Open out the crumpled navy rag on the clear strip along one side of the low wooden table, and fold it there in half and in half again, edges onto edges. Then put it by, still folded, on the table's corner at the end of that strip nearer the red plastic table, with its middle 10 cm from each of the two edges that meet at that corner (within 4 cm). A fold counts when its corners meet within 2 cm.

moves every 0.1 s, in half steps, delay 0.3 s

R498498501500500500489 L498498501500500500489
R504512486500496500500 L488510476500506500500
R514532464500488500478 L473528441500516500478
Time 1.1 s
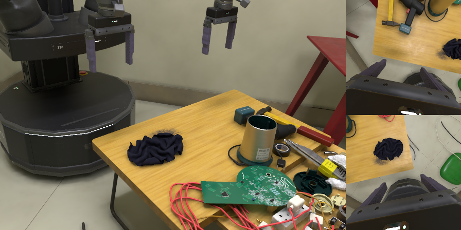C531 R457597478500600500422500438110e391483503 L544600537500600500422500438110e488489583

R519546448500484500500 L463540417500522500500
R519548446499484498467 L460542414499522498471
R519546448499484498500 L460542414499522498500
R521546447499484498473 L460542414500522500478
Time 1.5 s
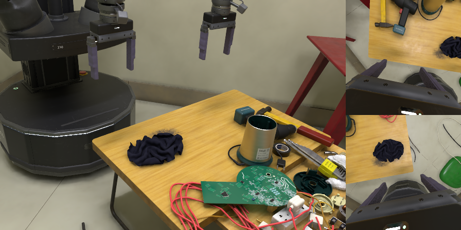C531 R460603472499600500427500432103e396488499 L539606526499600500416500446097e489492576

R520548445499484498500 L462542413500522500500
R519546446499484498480 L462542411497524499485
R519546448498484501500 L460542414497524499500
R521546447497484499487 L460542414500522500487
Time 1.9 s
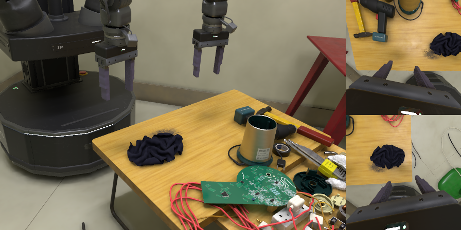C531 R465614460500600501436500424067e403497491 L531616507500600501408500461066e491499563

R521546447499484498500 L460542414500522500500
R519546446499484498487 L462542413497522499487
R519546448499484498500 L463542417497522499500
R520544450497486499500 L464540419497522499500
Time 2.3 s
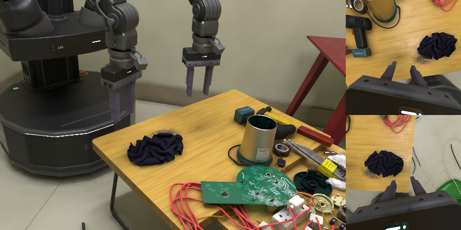C531 R469623449500600500444500417045e408506486 L523624490500600501403500476044e491506553

R514532464497490499500 L473530439497516499500
R507514483499494498500 L487512471
R503502495 L498502492500502500500
hold
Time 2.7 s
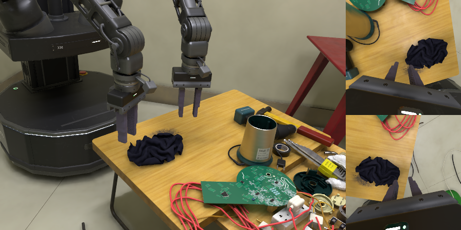C531 R473634438500600500454500411034e413520480 L515634472500600500400500492033e488520540

hold
hold
hold
L498498501
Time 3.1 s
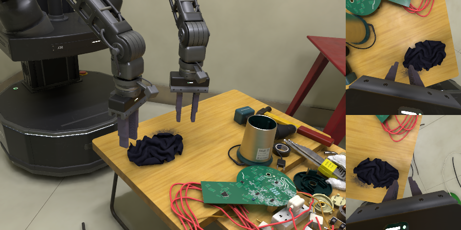C531 R474635437500600500456501410034e413523478 L515635470500600500400500494033e487523537

L498496501
R499496503
hold
L499498503
hold
R498498501498500501496 L501498502497500499496
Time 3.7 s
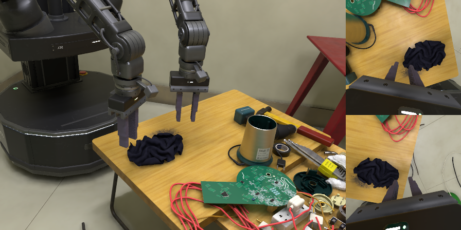C531 R474634437500600500456500410034e413523478 L515634470500600500400500494033e487523537

R497504511493486498500 L493504504496518501500
R494512529486464494500 L480512510495548504500
R494516540480448490500 L471516513495566504500
R493516544477444488500 L469516514493568504500
R494516546478446490500 L469516514494568506500
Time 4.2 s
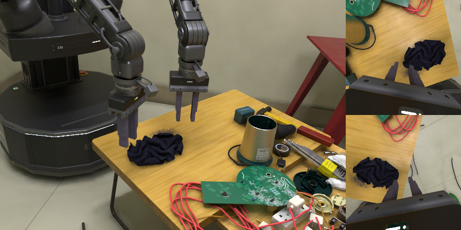C531 R473635438501600498459499409034e413521479 L514635470500600499400500499033e488522538

R495516545478446490500 L469516516494568506500
R495518544478446490500 L469518516493570504500
R494518546478446490500 L469518516493570504500
R496518547478446490500 L469516516494568506500
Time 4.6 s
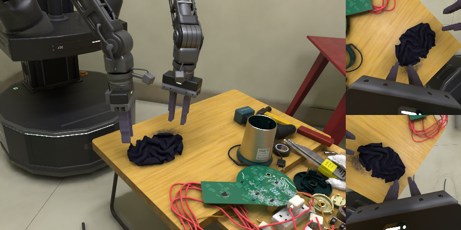C531 R472640448514598483503483402030e412509486 L507639473494600496416497554029e493522543

R496518547478446490500 L469516516494568506500
R499520538480452490500 L473522515495558504500
R505526523485466492500 L478530511495544504500
R513536508491480497500 L483538505497526503500
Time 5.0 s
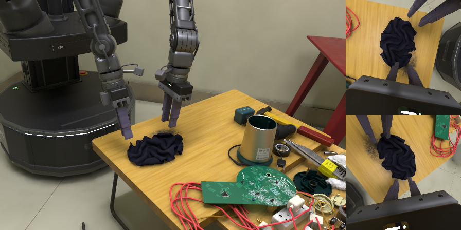C531 R471644458530593476540466415030e421507502 L500643477487599496455498589029e498525546

R518542496 L488544502
R515534493 L492534501499502498500
R505516496499500498492 L497514499499500498493
L501500497
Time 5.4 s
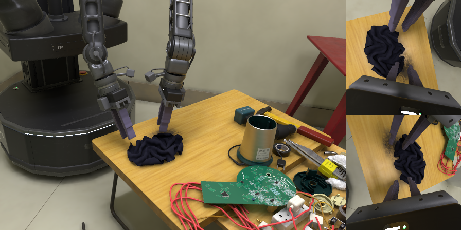C531 R472650463539589476556456429030e429513512 L496650479484599497481500598029e499529546

R502496499500500500485 L501498496500498500485
R502496499 L500498494
R501496497500502500470 L499498492500500500476
L500498494
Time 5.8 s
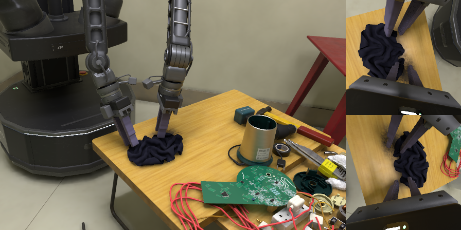C531 R474654462539589475556456430030e432518512 L495654478485599497482500598029e499532544

R501498497 L500498494
L502498493
R499498498 L501498491
hold
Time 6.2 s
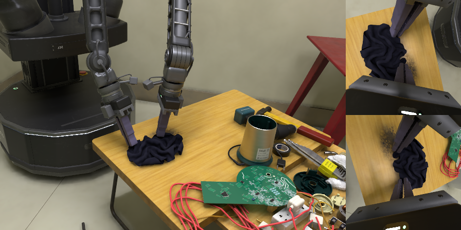C531 R474654461539589475556456430002e431517511 L496654477484599497482500598002e498533544

R500498500
hold
hold
R499492503502500499500 L501492502500496500500
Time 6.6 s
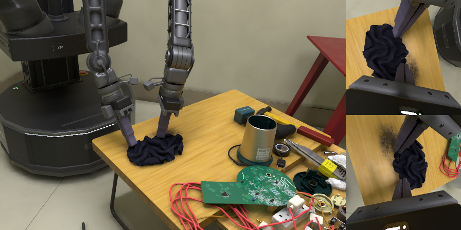C531 R475654461539589475556456430001e431517511 L496654475484599497482500598002e498534543

R497464511507510502500 L503464516502478499500
R496436522510522505500 L508432531503458497500
R497426530513526507500 L509420543503448497500
R496430533515526508500 L509428548504448499500
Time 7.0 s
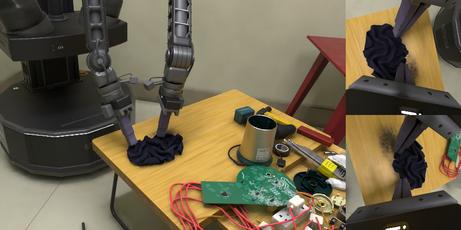C531 R474653461538589476555457428001e431517510 L496653476484599497478500598002e498533543

R496430533515526508500 L511432549504448501500
R494432533515524508500 L511432549504446499500
R494434535515526508500 L511434549504446499500
R494434535515526508500 L512436551506448498500
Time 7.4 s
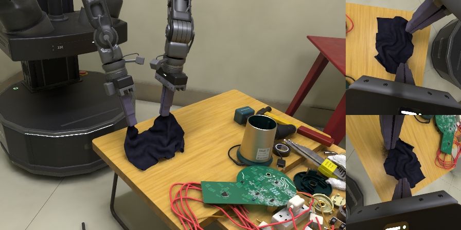C531 R474637467530593478542467415001e419502505 L498637485489599493443499582002e497516551

R496444539516526510500 L513446555506448498500
R494458542516526510500 L512458559504448499500
R495464544515526508500 L515464562504448499500
R495464544515526508500 L514464563504446499500
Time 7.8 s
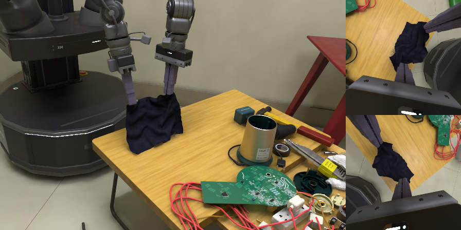C531 R473622476519597484524479405001e406492501 L501622498494599492413499549002e490497564

R494468546515526508500 L514466565506446498500
R494474546515526508500 L515474567506448498500
R493490552515526508500 L517490574504448499500
R493506552513524507500 L518506576504452499500
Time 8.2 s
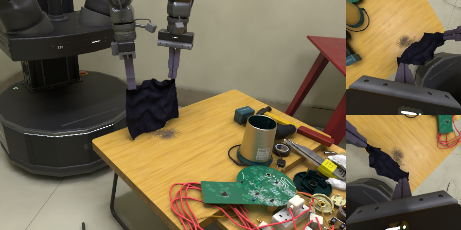C531 R472614486511599492505491401001e403490503 L505614511498600492400499510002e484488575

R496510533508514504500 L511508547504470499500
L503502516
R498498501
hold
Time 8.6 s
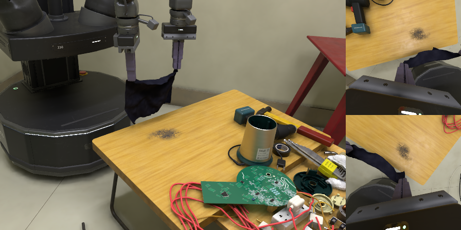C531 R471614495506600498490499401001e404490504 L508614525501600494402500478002e482485581

hold
hold
L499498498
hold
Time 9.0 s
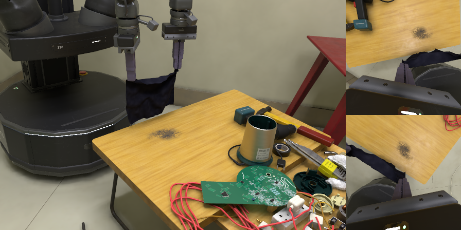C531 R471614495506600499489500401001e404490504 L508614526501600495403500477002e481485581

hold
hold
R496540501 L499540504
R496580499 L501578504
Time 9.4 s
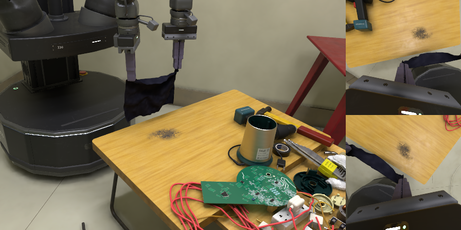C531 R471614495506600499489500401001e404490504 L508614525501600495403500477002e482485581

R505590484 L513586489
R523576466499502498500 L526574471
R536568453 L536568455
R543562444 L543562444
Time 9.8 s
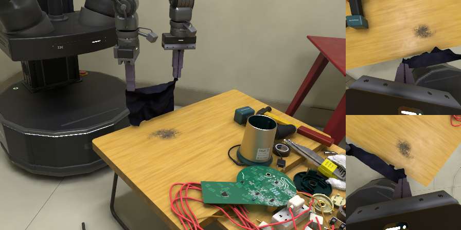C531 R471628494505600499489500401001e412496502 L510627525501600496403500477002e487491572

R548554439501500496500 L548554439
R549548436 L549548436
R551544436 L551544436
R551542436 L551540436
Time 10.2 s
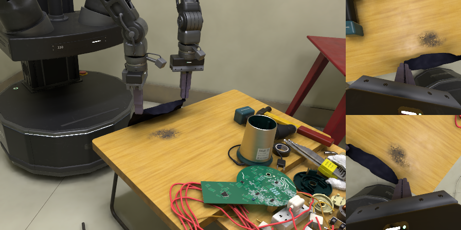C531 R479641484506600499489500401001e419507497 L518640515501600496403500477002e493501563

R548534439499500496500 L550532438
R547524443 L546526441
R546520446 L543522444
R541522449499502498500 L538520448
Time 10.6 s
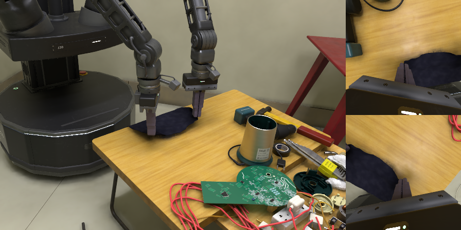C531 R490651470507600500489500401001e424525490 L529650501501600496403500477002e499517553

R525520467 L525518465
R512516484 L512516484
L503508495
R500504500
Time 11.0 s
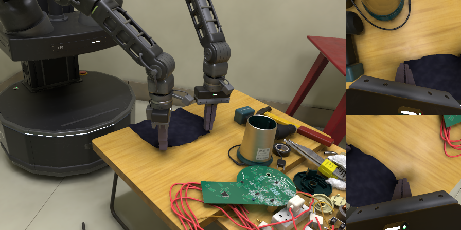C531 R499656459508600500488501401001e427542488 L538656489501600496403500477002e501532547

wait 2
R498500501 L499500503
R498496501499500498513 L499496503500500500512
hold
L498498501
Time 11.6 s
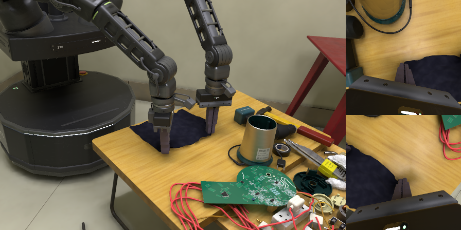C531 R500657457508600499488500401001e428546488 L539657488501600495403500477002e501535546

hold
R499496498 L500496500
R499498490 L509496503
R496498480 L519498507
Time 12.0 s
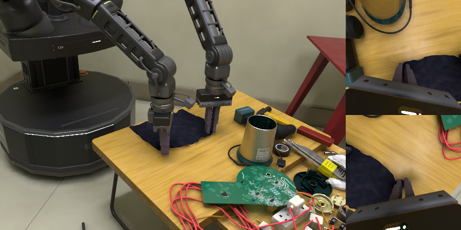C531 R500657457509600499488500401014e428545487 L539657488501600495403500477014e501535546

R495498477 L521500508
R495494478500500500506 L521496506499500498506
R498476486 L513476502
R498454494500500500512 L506452500500500500512
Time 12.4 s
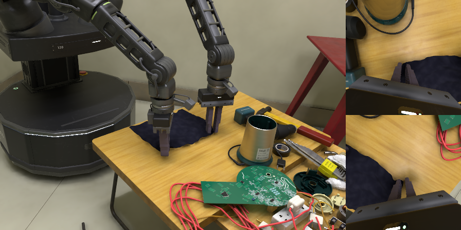C531 R500657454509600499488500401014e427547486 L542657489501600495403500477014e502537547

R496430495500502500500 L504428499500506500500
R493416492499504504514 L508416499503514501514
R489406487499506504500 L517408501504520501500
R486406481502508506504 L522406504506524500505
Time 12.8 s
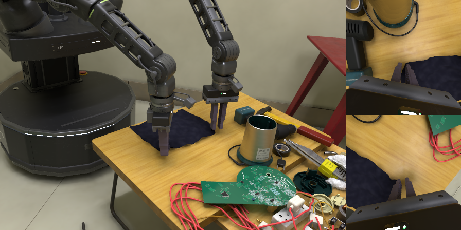C531 R500650452509600499488500401022e426541485 L544650490501600495403500477021e502531549

R485408478502510506500 L521408502506526500500
R488418481502508506500 L521418502504522501500
R493446490501504504500 L515446502503514501500
R496476495 L504478501503506501500
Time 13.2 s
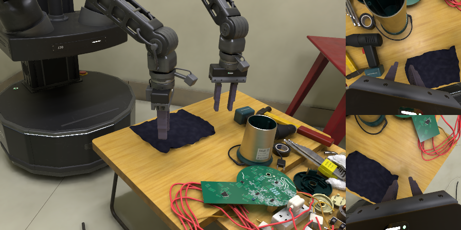C531 R498633449506600499484500401036e424532485 L548632490501600497400501491036e502525551

L500494500
hold
hold
hold
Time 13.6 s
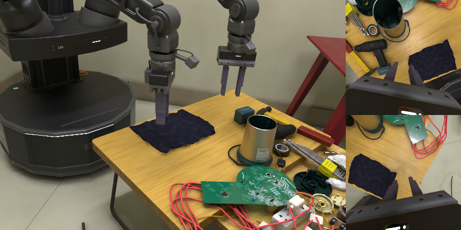C531 R496620446504600499480500402036e422529485 L551620490500600500400500502036e501523552

R503534516499498498500 L475538500498496494489
R507568529499494498497 L454576500496492489477
R509582535499492498500 L447588498494492487500
R510578532499492498500 L449584499494490489471
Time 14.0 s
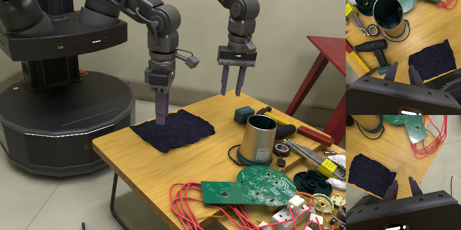C531 R496621446504600499480500402036e422529485 L551621490501600500400501502036e501523552

R510572531499492498500 L451582499494492489500
R508560525499494498500 L460578498495494491500
R504534513499496498500 L475564500498496494500
L492548501499498498507
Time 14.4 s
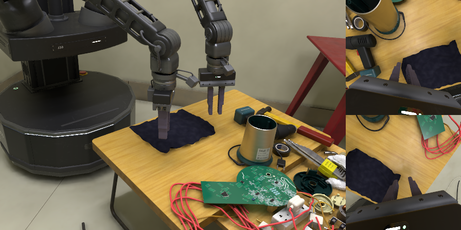C531 R498639453504600500486500401033e425535487 L540641489509600497401509495015e498521549

R498498501 L503534501
L505524503500500500520
L509512501
L513500502499500498515
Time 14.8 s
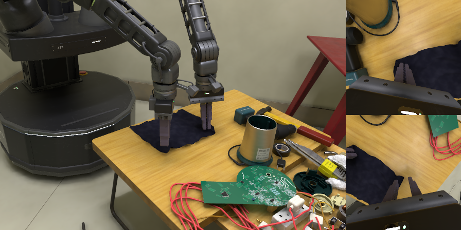C531 R500646456505600499488500401033e427540488 L535654489512599496401512492004e496526544

L515486502
L513474502500500500500
L513456500
L511448501
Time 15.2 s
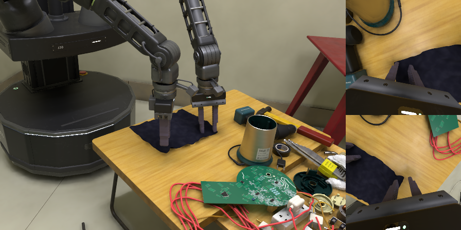C531 R499646456505600499488500401033e427539488 L538656489513599496401513492032e497529544

L507464502
L502484499
L500494500
hold
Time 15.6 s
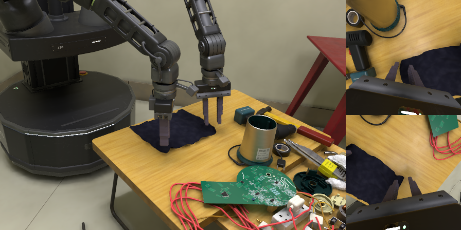C531 R499645456505600499488500401033e427539488 L541647490513599496401512492032e498524547

hold
hold
R497518499499504496500 L517514501500516513500
R499538496499508492500 L534532502500530525500
R499552498500506494500 L528548504500522519500
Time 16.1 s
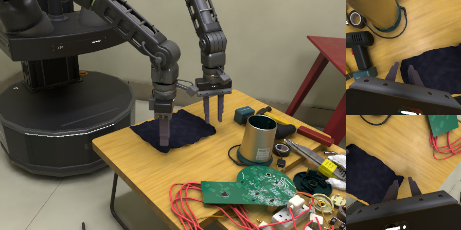C531 R499646456505600499488500401033e427539488 L541647490513599496401512492032e498524547

R502552499 L508550499
R502532499 L497530499
R500508500499500498491 L498508501499500498492
R501496504 L496498501
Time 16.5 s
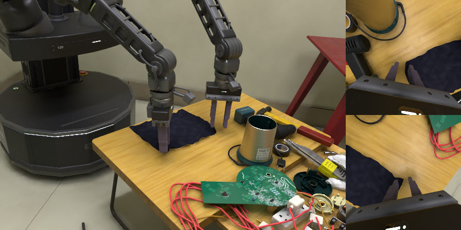C531 R499654455508600499485500401033e427545487 L546655489499600495400500507032e504540549

R500498506500500500483 L492498502500500500484
R501498508 L492498501
R501498508500500500467 L492498501500500500471
R501498508 L490498501
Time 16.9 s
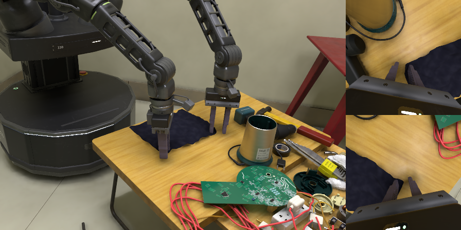C531 R500657455509600499485500401033e427546487 L545657490500600495400500507032e504540549

R499498509 L490498501
R499498509 L492498501
R501498508 L492498501
hold
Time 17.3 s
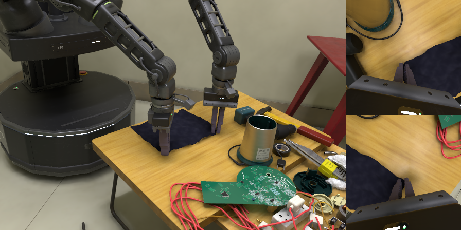C531 R500657457509600499485500401007e428546488 L544657490500600495400500507002e504539549

R499498503
hold
L498498501
R498496501497498499500 L498494501497502499500
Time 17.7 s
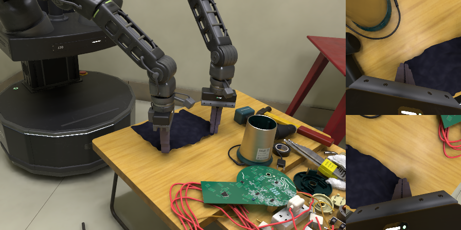C531 R500657459509600499485500401001e428545488 L542657490500600495400500507002e504538549

R495478506492488496500 L495476506492514496500
R491458511489476491500 L491458511489526491500
R488448514486472490500 L488450516486532488500
R484450516484470490500 L486452517484532488500
R483454520484470490500 L485454519484532490500
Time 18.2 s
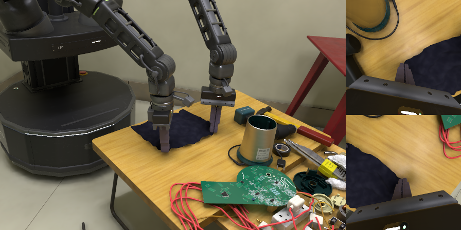C531 R500654459511599496491497400001e427536488 L542654490502600491401503514002e505530553

R481456521486470490500 L483456520486534490500
R480460523486472490500 L482460522486534488500
R479464526484472490500 L480464523484532488500
R479470528484470490500 L479468526484532490500
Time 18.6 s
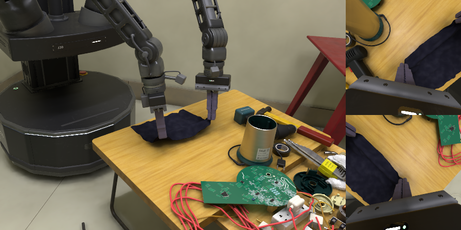C531 R497645463520597489510486401001e423522490 L539645494506598480407513534002e505520561

R477474528484470490500 L479472528486532490500
R476480529484470490500 L477478528486532488500
R476484529484472490500 L476486529484534488500
R474492529486472490500 L476492529484534490500
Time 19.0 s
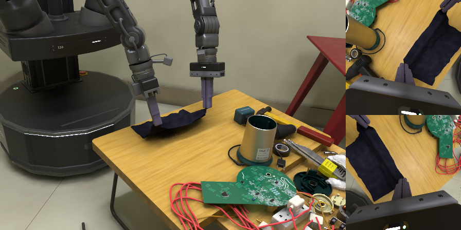C531 R493637468531594483530474408001e419509496 L535638499508594467420526553002e505510573

R474496531486470490500 L476496531484532490500
R474502531484470490500 L476500531484532488500
R476506531484472490500 L476506529484534488500
R477512528484472488500 L477512528484534488500
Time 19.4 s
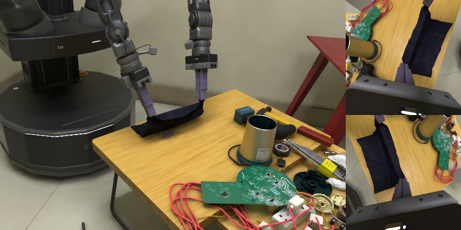C531 R487634475543588481548459422001e421501512 L530634506506588454440540569002e507509590

R477518526484470488500 L477518526484532490500
R477522526484470488500 L479522526484532490500
R479526526484472488500 L479526526484532488500
R480530523484472490500 L482530522484532488500
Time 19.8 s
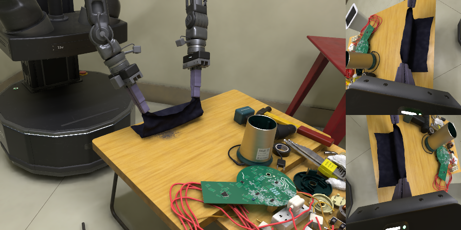C531 R483636481553583482559448438001e426503525 L525636512501583444460552576002e510515604

R481534521486470490500 L483534520484532488500
R485540517486470488500e534576514 L485538519484532488500
R486542517486470488500 L486540517484532488500
R488540516486472488500 L488540514486532488500
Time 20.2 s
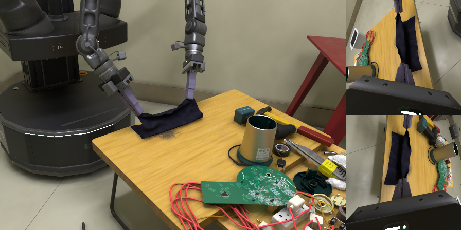C531 R478641487563576485566437459001e433514534 L521642517493576435483563576002e512535624

R490538514486474490500 L489536512486530490500
R492524507492484494500 L492524509491518492500
R497508503497494497500 L497510503497508497500
hold
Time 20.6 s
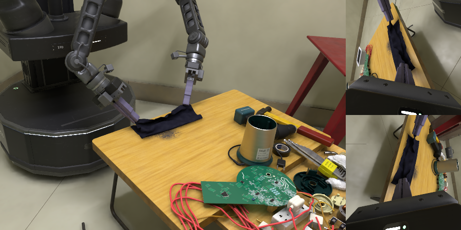C531 R475650491572569492567428481001e439530536 L518651521483569430507572569002e505561637

R498500501
L498498501499500498500
hold
hold
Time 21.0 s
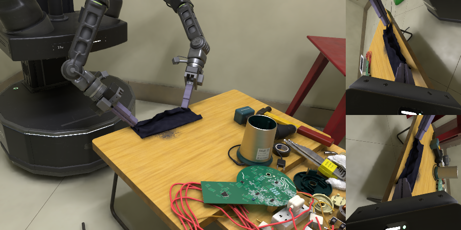C531 R474654492574567495566426489001e440536535 L518654522478567429515574565002e502568639

hold
R500496500 L499494498
R499494498500498500513 L501492497500500500512
R499494498
